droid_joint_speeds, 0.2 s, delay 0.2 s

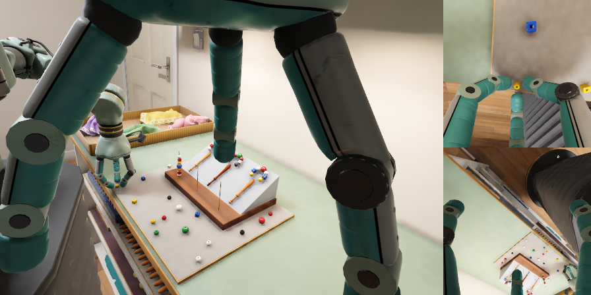R joints 120 42 -78 122 -99 129 96, 330 -170 360, 0 0 -100, -57 82 0, 142, tips 0 -82 147, 71 41 147, -71 41 147. L joints 98 100 -122 139 -137 90 -13, 223 423 29, 0 0 -100, 87 -49 0, 19, tips 0 18 147, 15 -9 146, -15 -9 147. Torso joints 332. Base. Camera 299 -282 448, 29 87 -41, 95 -29 7

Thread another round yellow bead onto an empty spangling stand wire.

[0.00, 0.00, 0.00, 0.00, 0.00, 0.00, 0.00, 0.00, 0.000, 0.000, 0.000, 0.000, 0.000, 0.000, 0.000, 0.000, 0.000, -0.01, 0.00, -0.01, -0.01, 0.00, -0.03, 0.01, 0.86, 0.000, 0.000, 0.000, 0.000, 0.000, 0.000, 0.000, 0.000, 0.000, 0.000, 0.000, 0.000, 0.00]
